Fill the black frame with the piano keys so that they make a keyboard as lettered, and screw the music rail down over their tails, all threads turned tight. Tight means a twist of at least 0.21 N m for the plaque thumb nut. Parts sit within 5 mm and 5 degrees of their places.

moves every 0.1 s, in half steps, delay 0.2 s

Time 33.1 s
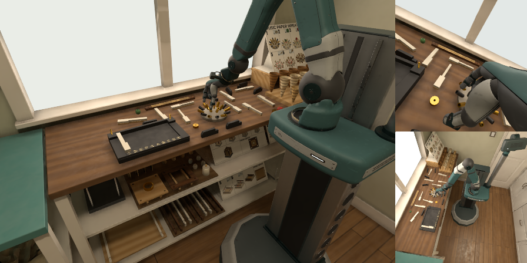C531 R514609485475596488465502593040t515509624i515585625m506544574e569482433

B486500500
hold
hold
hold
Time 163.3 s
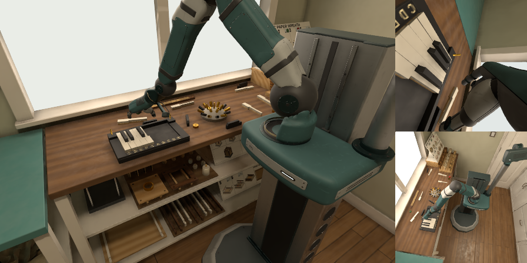C531 R434618463491579561401501485059t515496625i515597625m506543574e504499414

B538500500
B528500500
B517500500
hold
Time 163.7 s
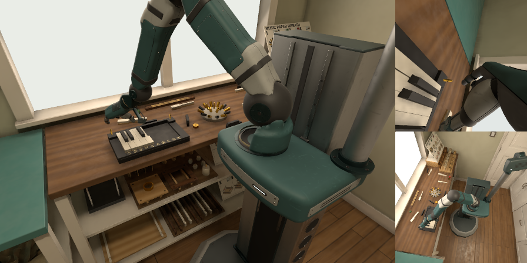C531 R417618454491579561401501485059t515496625i515597625m506543574e489499405

hold
R507500504499502502500 B500500500
R529502518490516505500
R555502537482532510500
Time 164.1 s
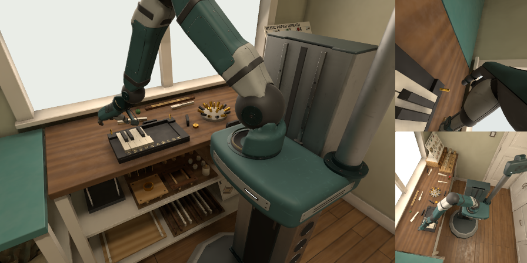C531 R416618452491579561401500485059t515496625i515597625m506543574e488498404

R577502553476542516500
R589504558472550518500
R592504560472552518500
R594504564474554519500
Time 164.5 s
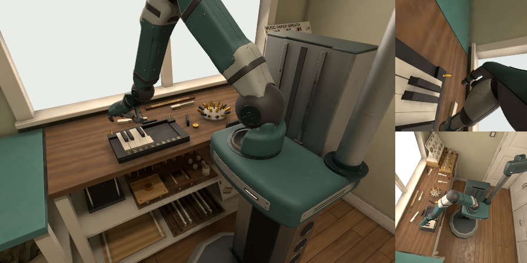C531 R428619460498587550401491511059t515496625i515597625m506543574e494496409

R596504565475554522500
R597506563476556523500
R599506565478556524500
R599506565478556524500
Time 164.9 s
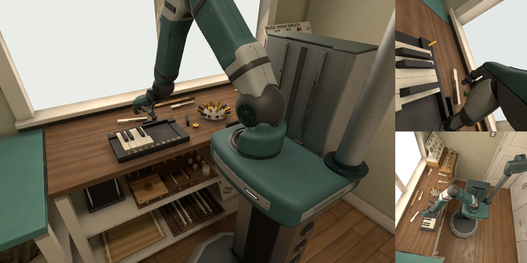C531 R448620472500595531416483552059t515496625i515597625m506543574e502495416

R600506563480556525500
R601506561481556526500
R603506562483556527500
R598510559486554526500
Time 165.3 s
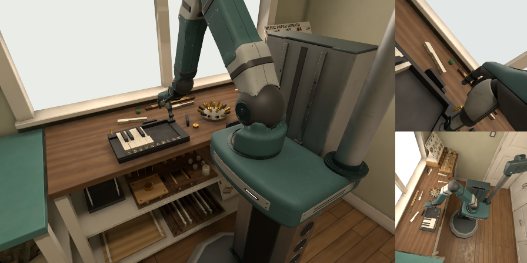C531 R468621485491598517449481584059t515496625i515597625m506543574e511495422

R576526545490540520500
R550538529494524510500
R526528514497512505500
hold
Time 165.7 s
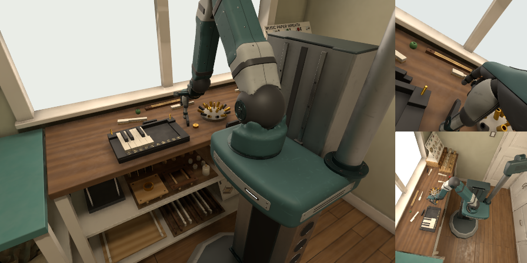C531 R485626495479597512484485598059t515496625i515597625m506543574e517499430

hold
R502500501
hold
hold
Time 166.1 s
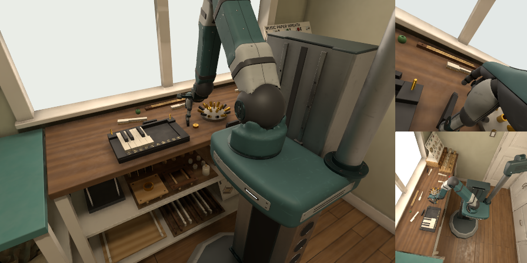C531 R487628496478597512488485598059t515496625i515597625m506543574e517500431

R502520497
R502540497
R501542498
R501532498
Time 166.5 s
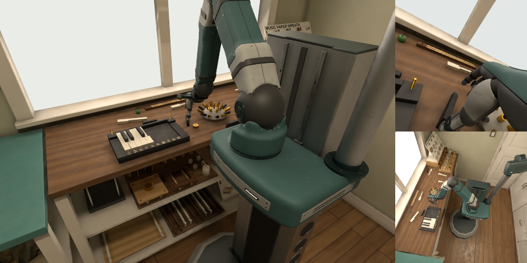C531 R487631495478597512488485598059t515496625i515597625m506543574e516503434

R501516498
hold
hold
Rt500505500i500494500
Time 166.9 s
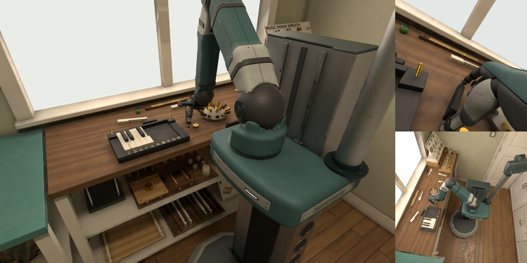C531 R487637495478597512488485598059t515496625i515597625m506543574e515507436

R500500500t500511500i500488500
Rt500511500i500489500
Rt500502500i500498500
Rt500505500i500495500m500500497
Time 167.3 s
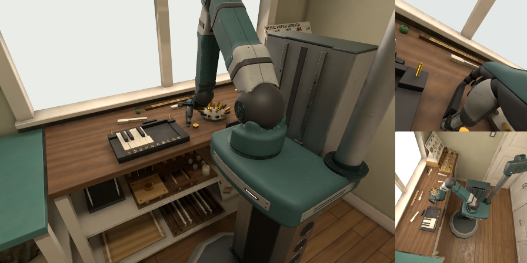C531 R487637495478597512488485598046t515504625i515588625m506543574e515507436

Rt500507500i500492500
Ri501492500m500500497
Rt500509500i501491500m500500497
R500496500i501491500m500500497
R500476500m500500497
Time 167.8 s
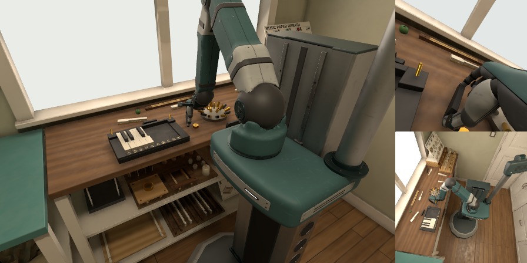C531 R487637495478597512488485598045t515505625i515587625m507543571e515507436

R498452499m500500497
R489426488500496500500
R473412476500492500500t501509500m500500497
R451424457500486500500
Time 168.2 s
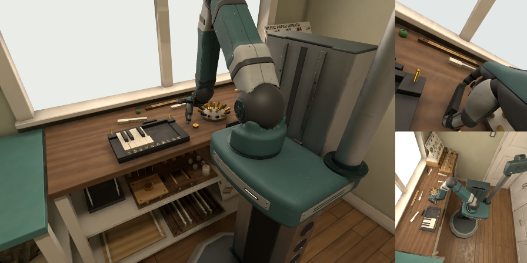C531 R487629495478597512487485598045t515506625i515587625m507544567e517499430

R432448443500480500500i500491500m500500497
R421470434500478500500
R415486428500476500500
R412494426500474500500m500501499
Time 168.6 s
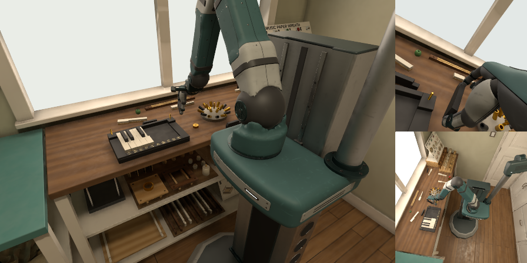C531 R476615485477597510476484596045t515506625i515587625m507544564e515490417

R410500425498474499500
R412506426500474500500
R418516432500476500500
R441534451499484502500
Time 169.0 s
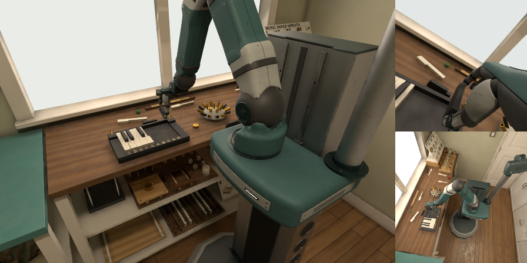C531 R458614470476597505458485589045t515506625i515587625m507544563e509489411

R468546473499492502500
R485532486
R494512494
hold
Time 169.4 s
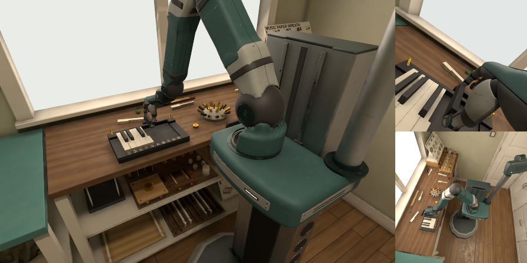C531 R448621461476597503449485585045t515506625i515587625m507545563e501494413

hold
R498524499500498500500
R498544496
R496540500
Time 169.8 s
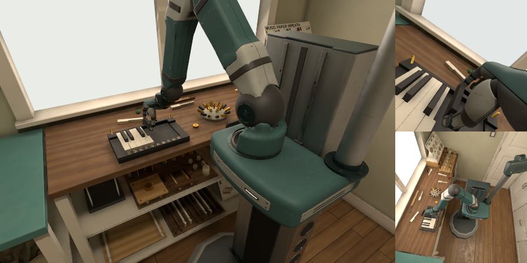C531 R447622461475597503449484585045t515506625i515587625m507545563e500495414

R498524503
R501516503
R499512502
hold
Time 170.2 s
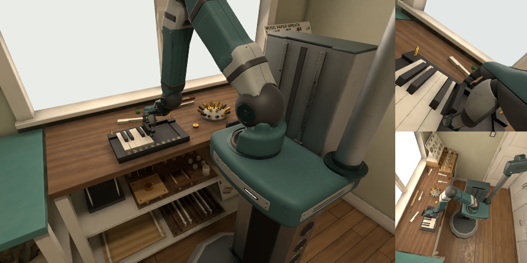C531 R447630461475597503448485584045t515506625i515587625m507545563e496500418

R499502502t500507500i501493500
Rt500502500i500498500
Rt500499500i500501500
Rt500497500i500504500
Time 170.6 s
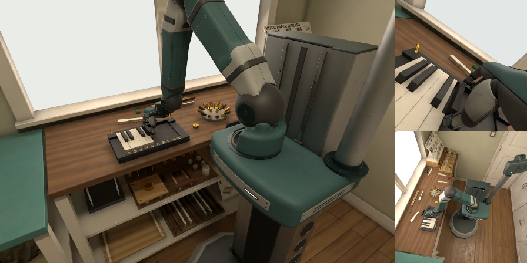C531 R447631461475597503448485584045t515505625i515587625m507545563e495501418

Rt500496500i500505500
hold
Ri500503500m500500502
Rm500499506
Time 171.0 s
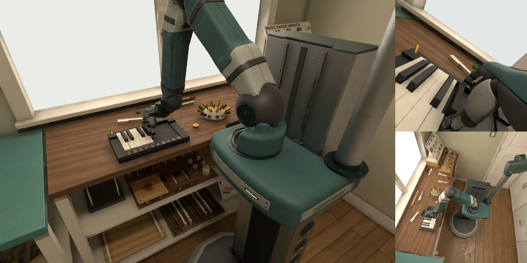C531 R447631461475597503448485584051t515502624i515591625m507545563e495501418

R500496500m500498507
R500482500m500499507
R500466500t500505500i501495500m500500506
R503446499500500500500t500504500
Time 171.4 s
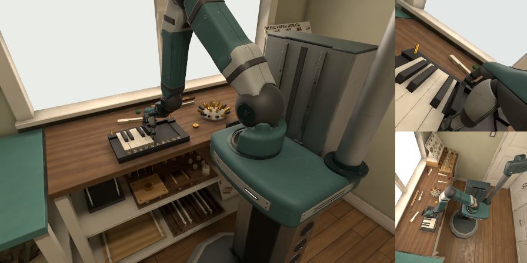C531 R447630461475597503448485584052t515501624i515593625m507543569e496500417

R503434499t500504500i500496500
R500440500t500504500i500496500
R498454499t500501500i499500500
R498474499
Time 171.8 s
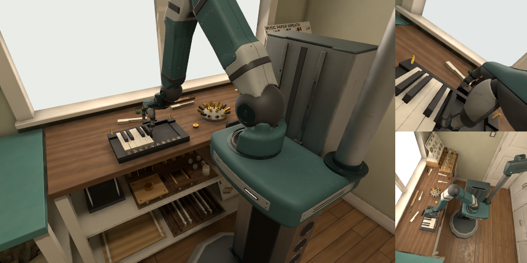C531 R447618461475597503449484584046t515504624i515589625m507543574e503491410

R500492500i500501500
hold
hold
hold
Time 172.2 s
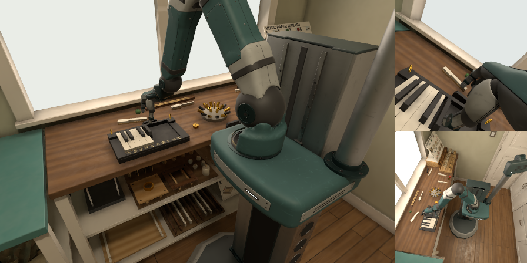C531 R447614461475597503448484584045t516506624i515588625m507543574e505489408

B495500500
B487500500
B478500500
B470500500
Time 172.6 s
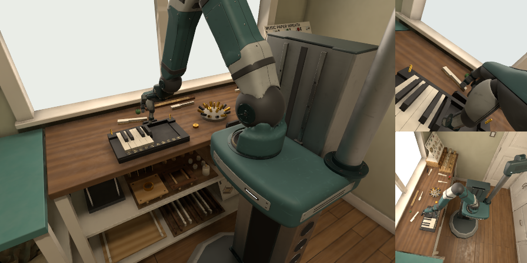C531 R448614461476597503448484584045t516506624i515588625m507543574e507489410

B461500500
B454500500
B447500500
B442500500
